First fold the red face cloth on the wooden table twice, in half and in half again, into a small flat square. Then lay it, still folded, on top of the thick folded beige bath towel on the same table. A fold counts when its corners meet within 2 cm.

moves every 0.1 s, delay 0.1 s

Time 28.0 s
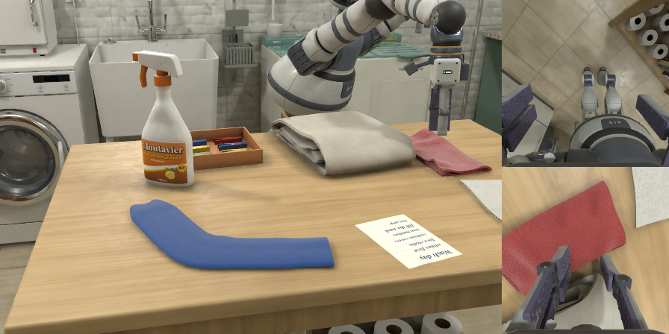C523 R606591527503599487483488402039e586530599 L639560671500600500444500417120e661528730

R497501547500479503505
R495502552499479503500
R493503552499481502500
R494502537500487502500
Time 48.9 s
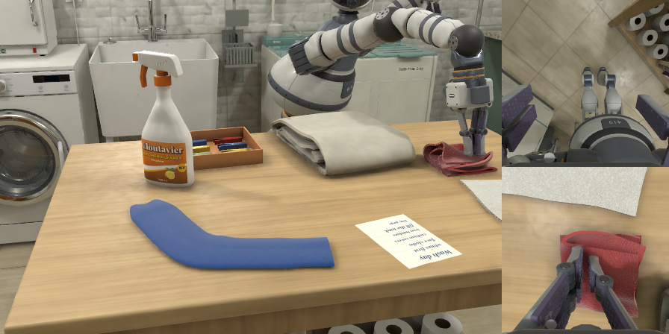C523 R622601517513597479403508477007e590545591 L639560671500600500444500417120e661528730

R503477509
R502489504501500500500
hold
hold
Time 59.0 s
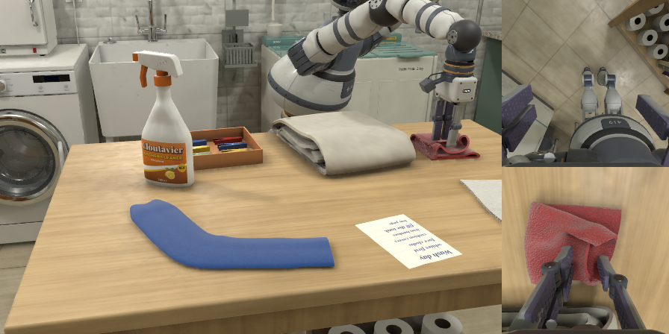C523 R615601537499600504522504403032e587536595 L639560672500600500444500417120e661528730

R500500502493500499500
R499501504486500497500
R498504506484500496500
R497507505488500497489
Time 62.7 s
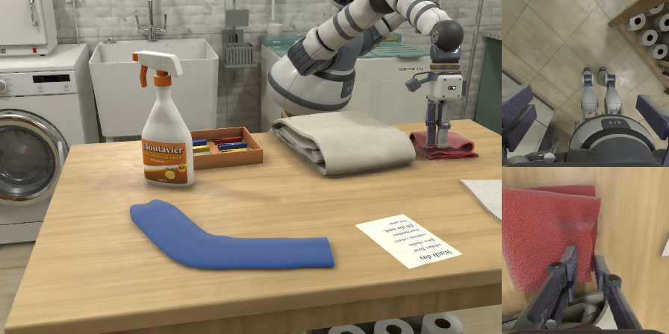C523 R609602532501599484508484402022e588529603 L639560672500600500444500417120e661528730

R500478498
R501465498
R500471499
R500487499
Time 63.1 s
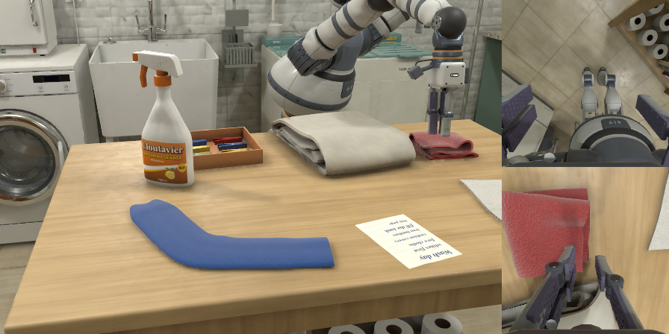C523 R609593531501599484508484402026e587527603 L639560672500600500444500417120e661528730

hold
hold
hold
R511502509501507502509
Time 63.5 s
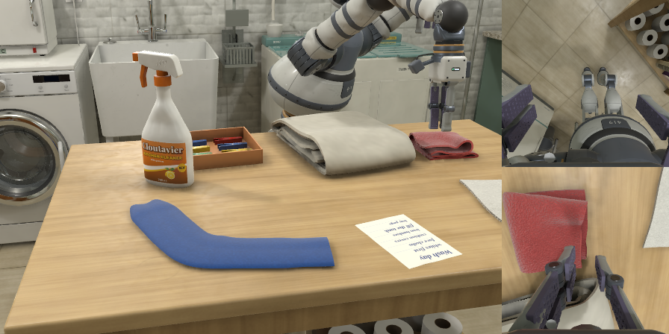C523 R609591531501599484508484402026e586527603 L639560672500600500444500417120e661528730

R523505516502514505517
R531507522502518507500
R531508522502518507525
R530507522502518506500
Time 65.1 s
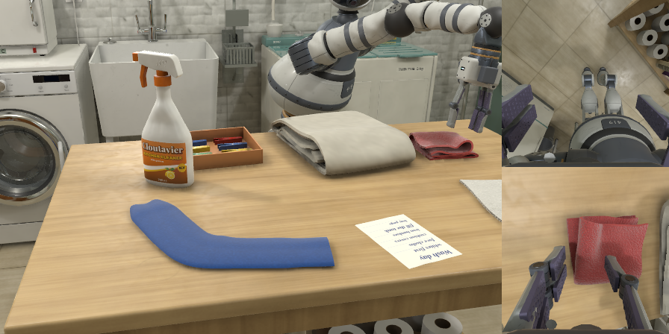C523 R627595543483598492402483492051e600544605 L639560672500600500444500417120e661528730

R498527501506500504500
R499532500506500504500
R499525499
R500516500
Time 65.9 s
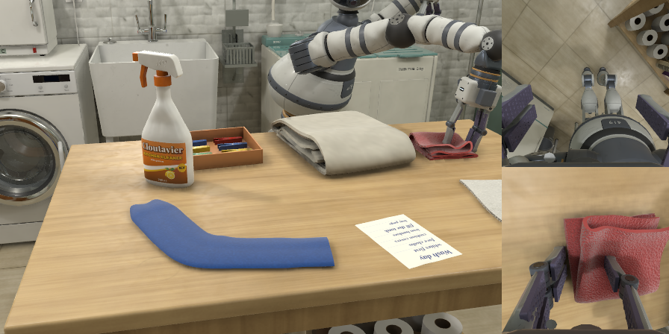C523 R625607543479598498403479490045e601551601 L639560672500600500444500417120e661527730

R490501499500500499490
R491503499501500500491
R490503498500500500491e503499505
R491503498500500500491e503500504
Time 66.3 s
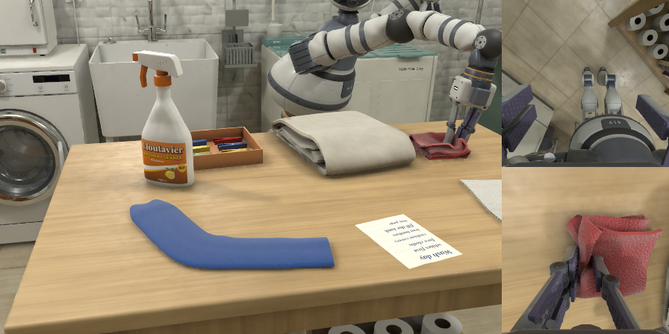C523 R622606543479598498403479490018e601548603 L639560672500600500444500417120e661528730

hold
R498503500501500500494
R498505500501500501494
R498503500500500501495
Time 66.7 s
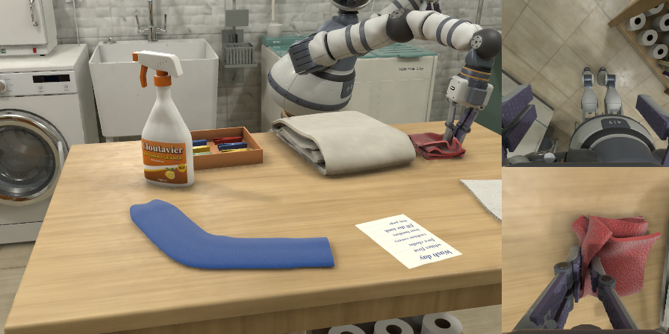C523 R621606543480598498403479490010e601547604 L639560672500600500444500417120e661528730

R498504500500500500495
R499503500500500500495
hold
hold
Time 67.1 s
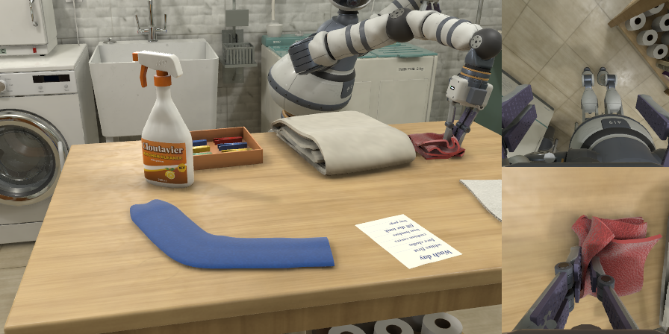C523 R620606543479598497403479490009e602547604 L639560672500600500444500417120e661528730

hold
R500493501501501499500
R500483502501501498500
R501474503500500499500
R501473503500500501500
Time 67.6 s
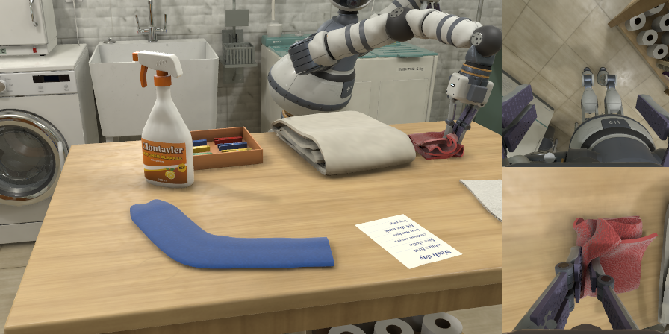C523 R620603543480598498402480491009e601546604 L639560671500600500444500417120e661528730

R501482502
hold
R499499500
hold
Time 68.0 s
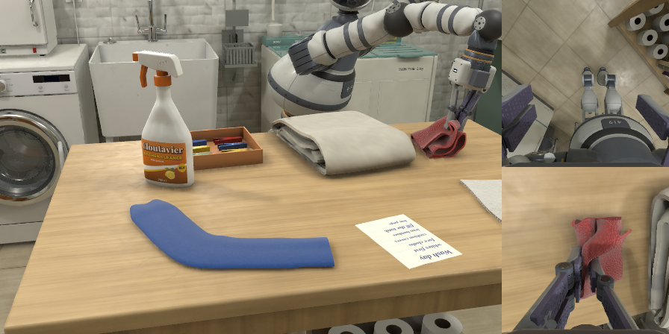C523 R621596544479598498403479491009e599544604 L639560671500600500444500417120e661528730

hold
R498482503500500502500
R495463505499500504500
R489451507499500506500
R483453509500499507500
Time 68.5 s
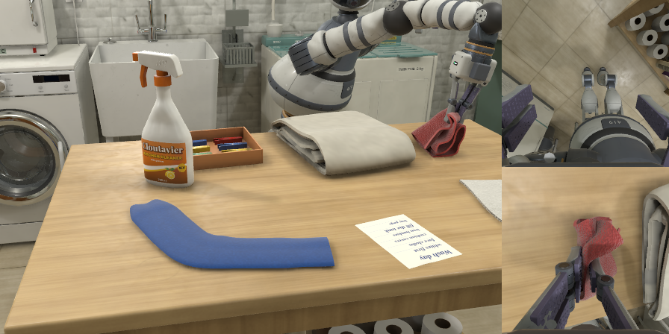C523 R620592544478598498403478491008e598542604 L639560671500600500444500417120e661528730

R477457508500497508500
R471460508499495510500
R464466506499492513500
R459471504498491514500
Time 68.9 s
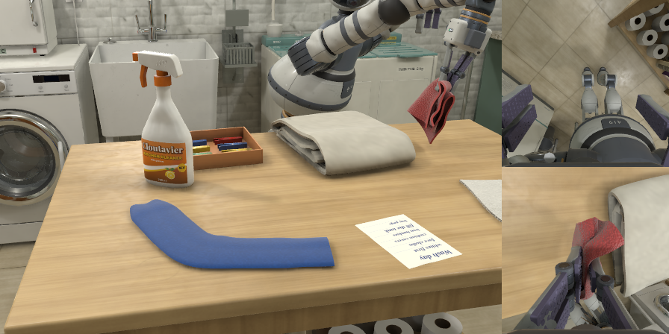C523 R612573548469595495406469488008e595535606 L639560671500600500444500417120e661528730

R455479500498493513500e504489522
R451484498498497512500
R449488495499499511500
R449491494499500509500
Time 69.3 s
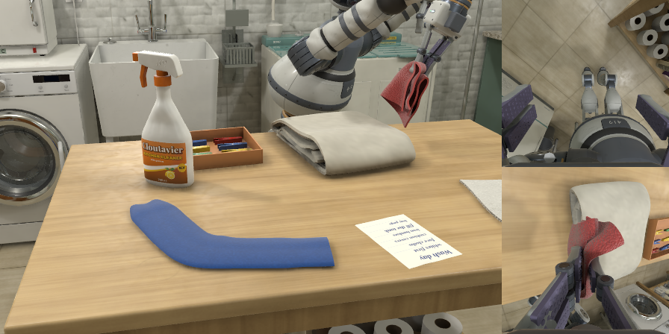C523 R596563548456589490413455481008e596530614 L639560672500600500444500417120e661528730

R449495493499499507500
R448498493498498506500
R449499494499495505500
R449500494499493504500
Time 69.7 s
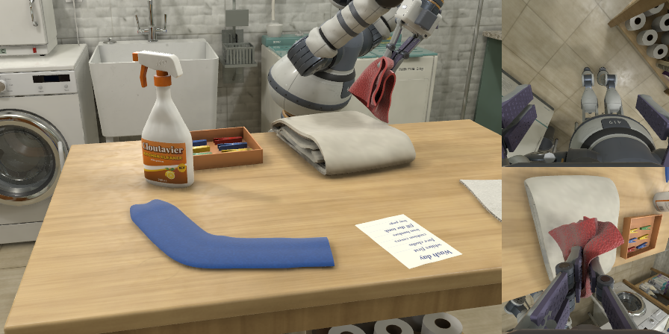C523 R576561546449585488417447481008e593526617 L639560672500600500444500417120e661528730

R449500493499492504500
R449501491499493504500
R450505488499495504500
R455509487499497504500e494499489
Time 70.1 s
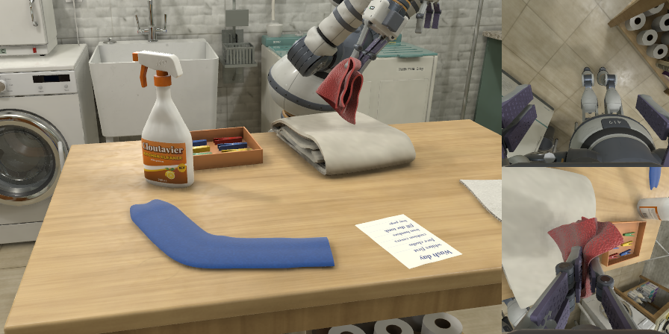C523 R559561543447583483421444475008e589521620 L639560672500600500444500417120e661528730

R470508490499499503500e500504491
hold
hold
hold
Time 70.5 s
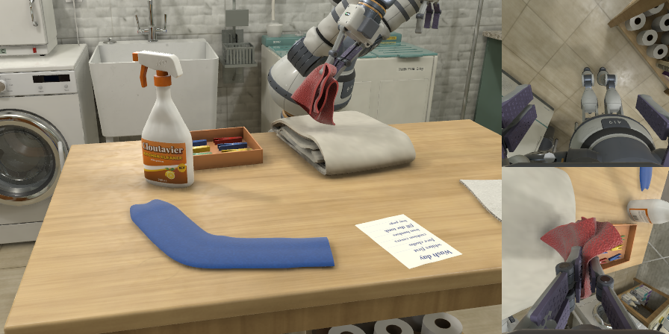C523 R544564539445581481423442474008e587520617 L639560671500600500444500417120e661528730

hold
hold
R500493492498499506500
R499487484497499510500
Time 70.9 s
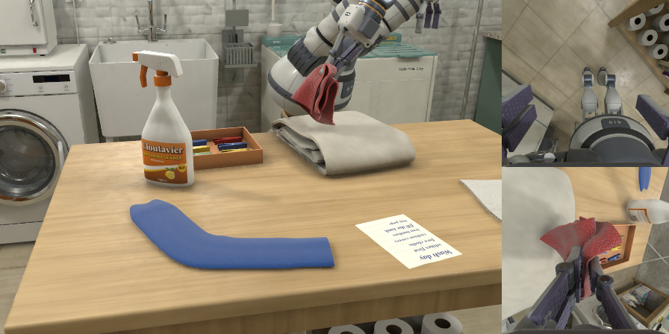C523 R545564539445581481423441474008e588520617 L639560671500600500444500417120e661528730

R498488475496500511500
R497495473497500509500
R498500480
R499501491
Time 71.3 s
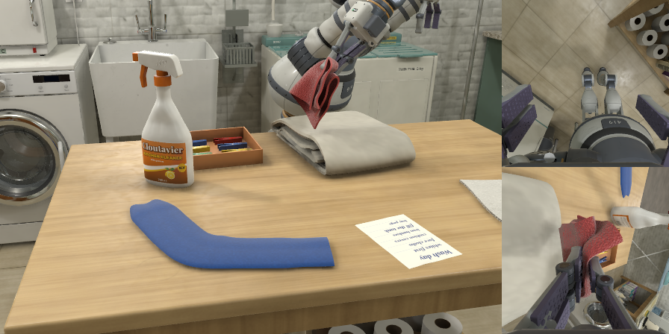C523 R544560533437574478430433476008e589525611 L639560672500600500444500417120e661528730

hold
hold
hold
hold
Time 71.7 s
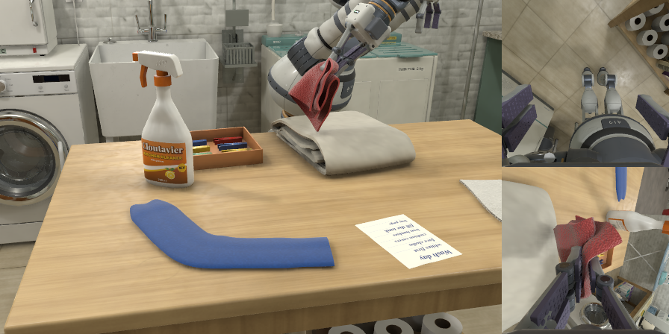C523 R544560529434572477432431476008e589525609 L639560672500600500444500417120e661528730

R512501506500500500500
R522504511500500498500
R524511514502500495500
R517518514503500492500
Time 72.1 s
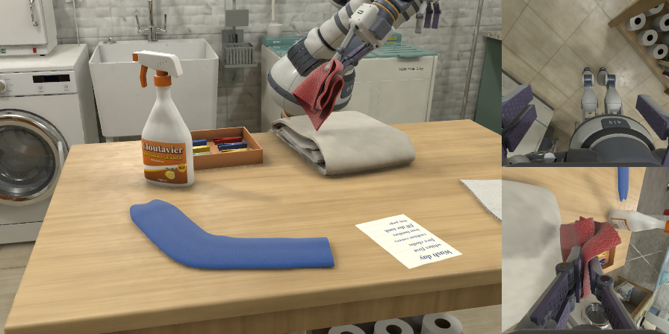C523 R548561531435573477431431476008e591526611 L638560671500600500444500417120e661528730

R513524514504500490500
R512526514504500489500
R512525513505500488500
R512526513505501487500
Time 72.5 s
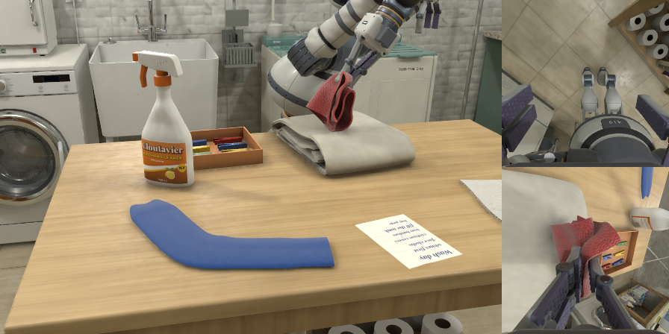C523 R554569536444580480424440474008e591524615 L639560672500600500444500417120e661528730

R511526512505500488500
R510525511504500489500e497496502
R507516508e499498501
Re500499500
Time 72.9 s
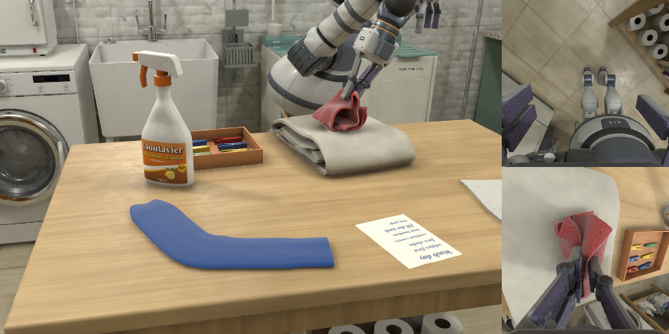C523 R557578541455588485417453471007e590522617 L639560672500600500444500417120e661528730

R501501501501500499500
hold
hold
R500500500500500499500
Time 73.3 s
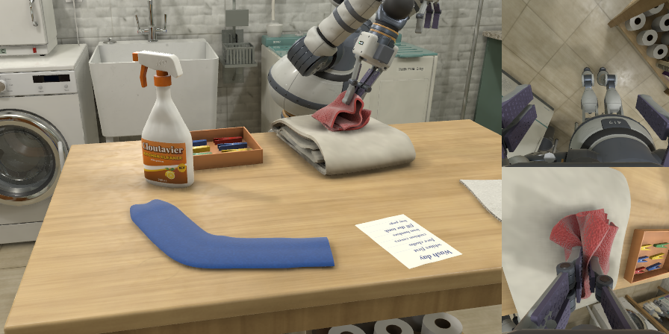C523 R559581542459590486415457470007e589522617 L639560672500600500444500417120e661528730

hold
R499500500
Re490492500
Re481485499
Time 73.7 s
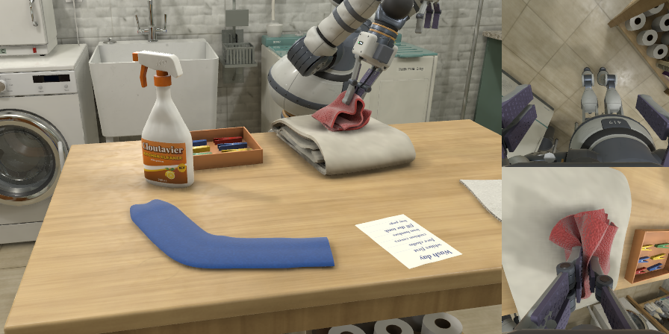C523 R559581542460591486414458470007e589522617 L639560672500600500444500417120e661528730

R500500500e478483499
R504504502498500506500e496495504
R510508504495500513500e519511511
R514511507493500518500
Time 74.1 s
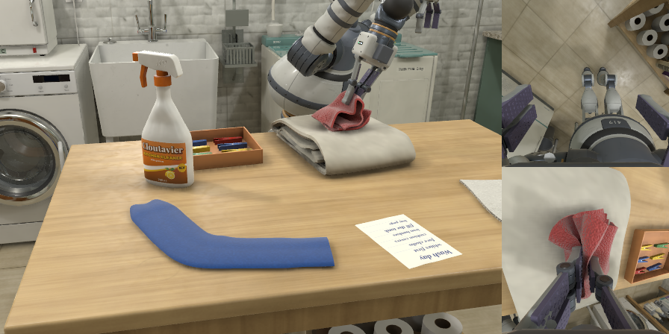C523 R559581542458590486415456471007e584517617 L638560672500600500444500417120e661527730

R514511507493500519500
R512511507493500520500e533529515
R511510506493500520500
R508507504495500515500
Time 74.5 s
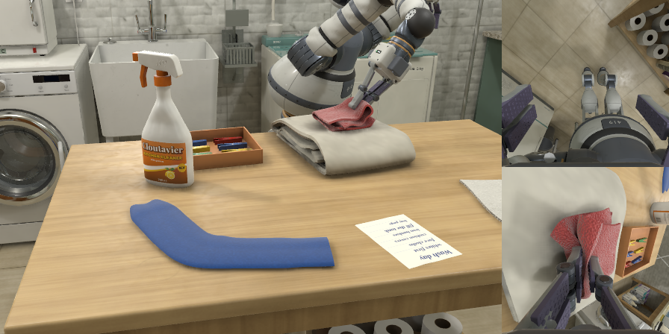C523 R564585545438575478429434476006e596527623 L639560672500600500444500417120e661528730

hold
hold
hold
hold
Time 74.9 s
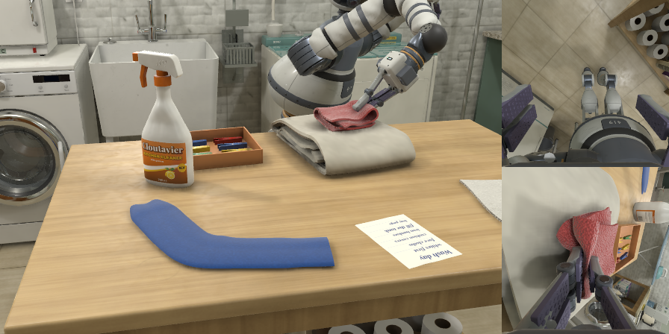C523 R566587546429566475438424479006e602533625 L639560672500600500444500417120e661527730

hold
R500500500
hold
R497501498
R495501496500500500516
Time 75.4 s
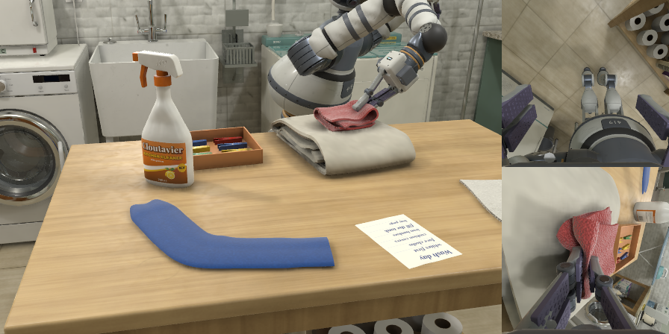C523 R566587546429566475438425479006e602532625 L639560672500600500444500417120e661528730

R494500496
R496497497500500500524
R497495499
R499495500
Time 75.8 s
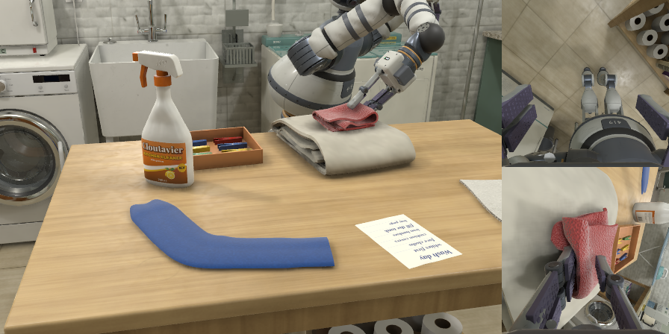C523 R564586545429566475438425479026e601532624 L639560672500600500444500417120e661528730

R504497501
R511498504
R518498506
R521494506501500499500e499498504
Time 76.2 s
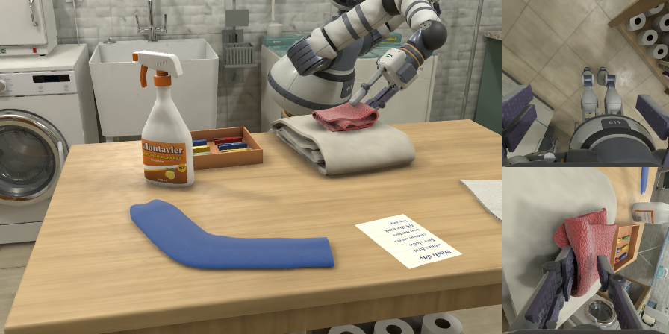C523 R565585545429566475438425479030e601532625 L639560671500600500444500417120e661528730

R517483499503500493500e488486496
R509472492505500487500e476475487
R499472486506500483500
R491479482506500482500
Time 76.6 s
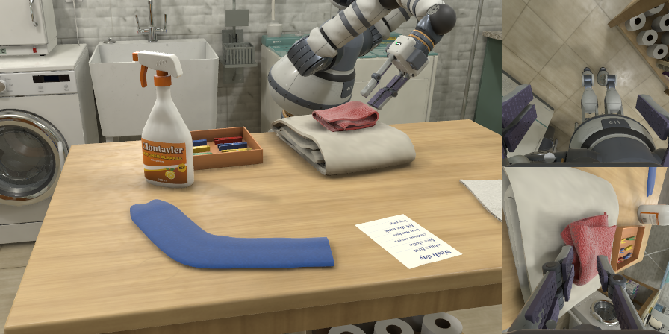C523 R572578545436574478430433475030e598528624 L639560672500600500444500417120e661528730

R485486477506500481500
R480489473506500482500e469488467
R477494471506500482500e473497464
R476499471506500482500e475503463
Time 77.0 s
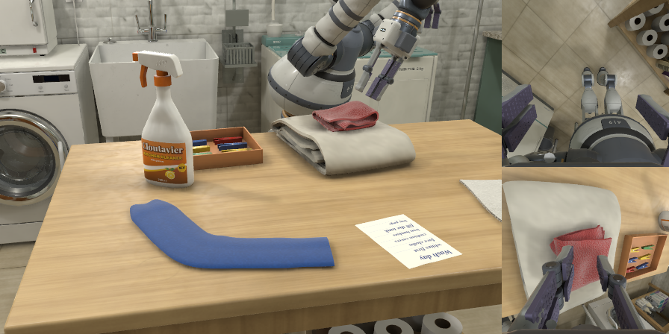C523 R566572536456589485416454471030e584520613 L639560672500600500444500417120e661528730

R475504471506500482500e472506462
R473507471505500482500e469508461
R471513471505500483500e464512460
R472516474504500485500e462513464
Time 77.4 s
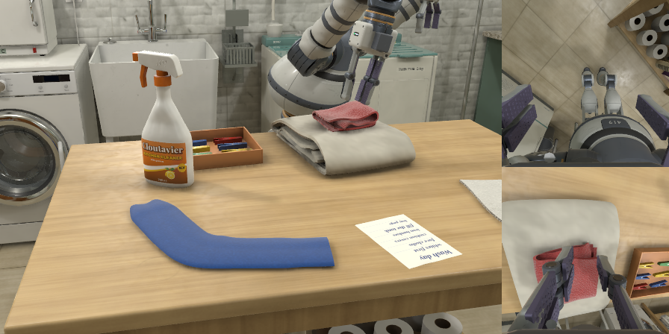C523 R556574525479597493408478468030e574522598 L639560672500600500444500417120e661528730

R481513483503500490500e473510477
hold
hold
hold
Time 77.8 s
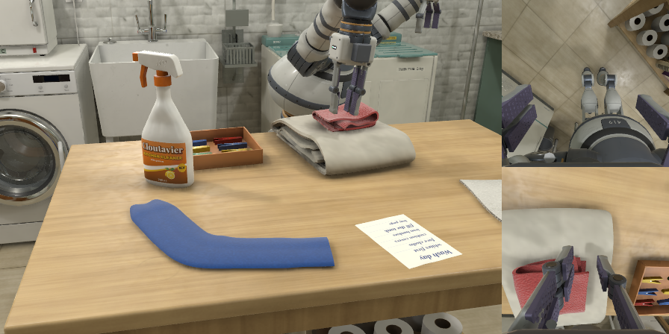C523 R550578519490600497406490468030e563526588 L639560671500600500444500417120e661528730

R500502500
R500513499
R501524499
R501526499
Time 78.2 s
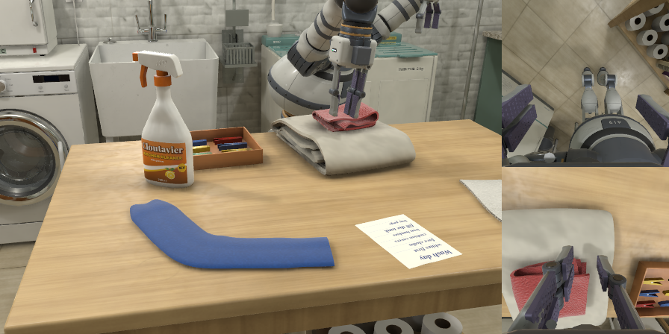C523 R550580519490599497406490468030e563526588 L639560672500600500444500417120e661528730

R500520500
R499512500
R499507500
R497503500
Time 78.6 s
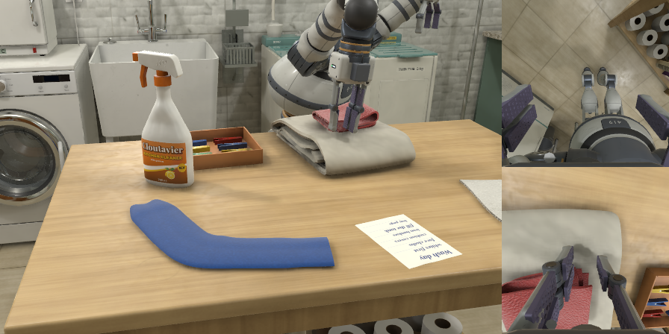C523 R550588519490599497406490468030e565527588 L639560672500600500444500417120e661528730

R493501502
R490500503
R490500503e501499501
hold
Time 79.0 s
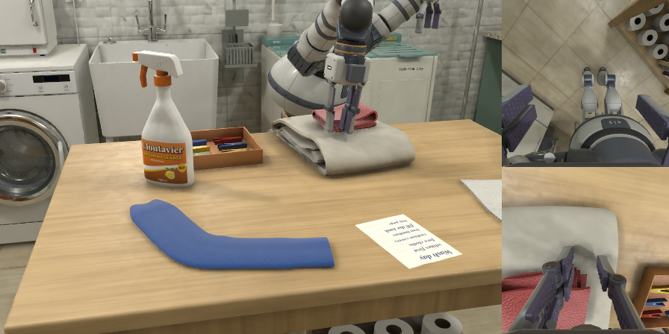C523 R547588520490599497406490468030e564526588 L639560672500600500444500417120e661528730

R498500500
hold
R499500500
hold
R500495501500502500500
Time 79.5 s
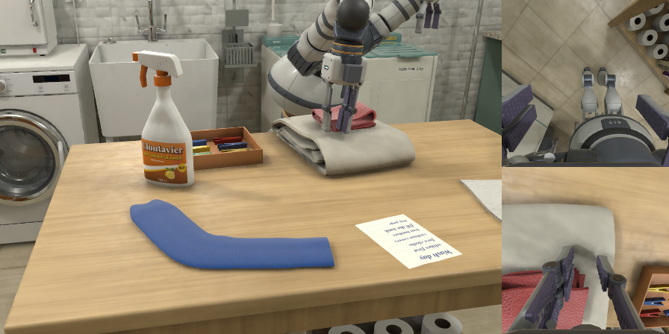C523 R546588520490599497406490468030e565526588 L639560672500600500444500417120e661528730

R501485501500505500500
R501481503500510500503
R501486504500516500500
R502494505500520500506
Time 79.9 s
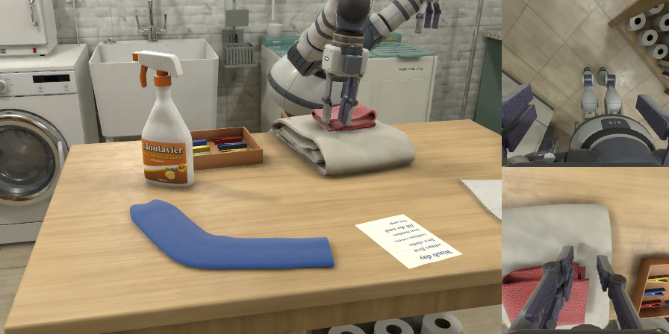C523 R547583521490599498403490476030e565526588 L639560672500600500444500417120e661528730

R502497505500521500500
R502498505500521500503
R502499506499521499500
R502500505499521498500
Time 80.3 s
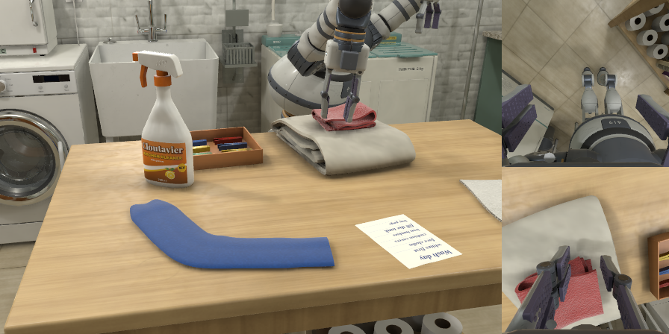C523 R547582523490599500401490504039e566526589 L639560672500600500444500417120e661528730

R502500505499520496500
R502500505499520494505
R503501505499519493500e501498503
R502501504499516494500
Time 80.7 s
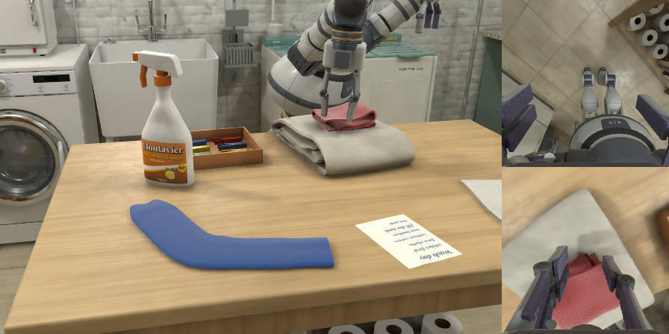C523 R548582525496600500405496531044e567525590 L639560671500600500444500417120e661528730

R501500502
hold
hold
hold
R497501500498500494505e497497502
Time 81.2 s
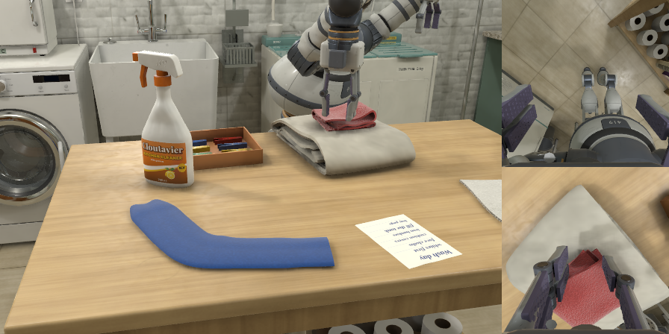C523 R549582525500600500409500541044e567525590 L639560672500600500444500417120e661528730

R493502501495500489508e493494503
R491506501494500487500e492494503
R493511501495500490500e495498500
R497515500497500494500e502503497
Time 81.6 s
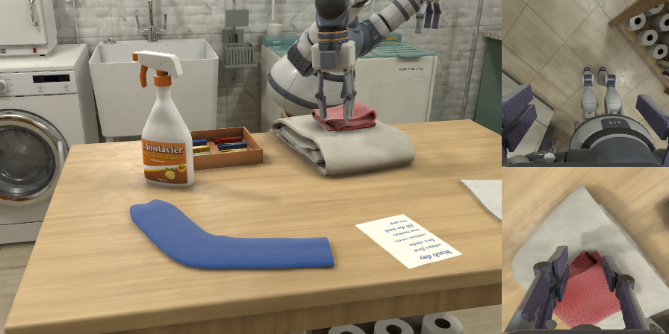C523 R547583526511599495409512541046e565523591 L639560672500600500444500417120e661528730

R499518500e508509494
R500514500e510510494
R500510500500500500492e509509495
R498504501e505505497
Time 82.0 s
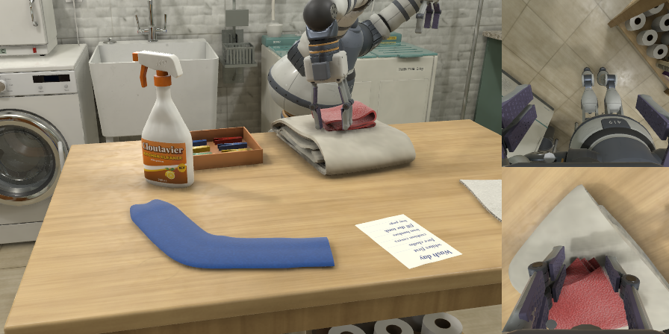C523 R546589526516598493410518540052e567526590 L639560671500600500444500417120e661528730

R496502502500500499484e502503498
R495501502499500498500e500502498
R495501502499500497485e499501499
R494501502498500496500e499502498
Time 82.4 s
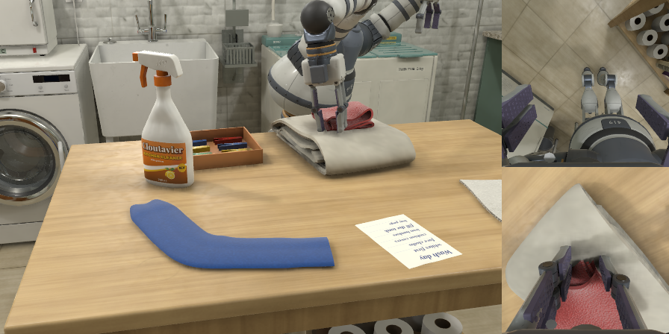C523 R545590526518598492410519540036e568527589 L639560672500600500444500417120e661528730

R495501502499500496500e499502498
R496501502499500498500
R498501501
hold
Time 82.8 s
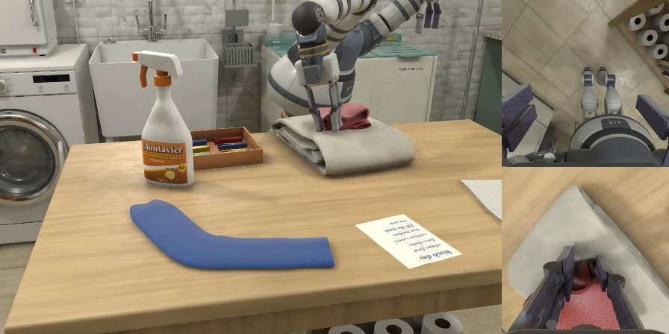C523 R543590527522597490411524539029e568527588 L639560672500600500444500417120e661527730

hold
R501500497501500502500
R502499493502500504500
R503500490
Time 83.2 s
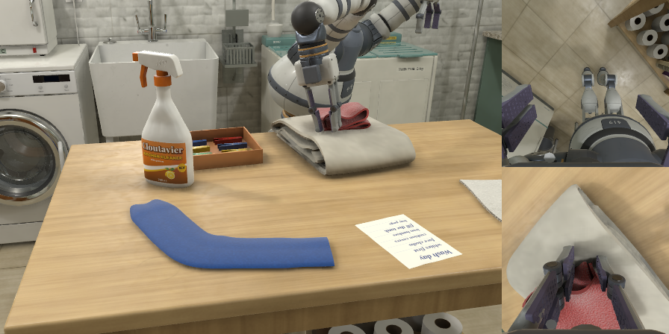C523 R543590527521597490411523540029e568528588 L639560672500600500444500417120e661528730

R503500490
R502500490
R502500491
R501500494
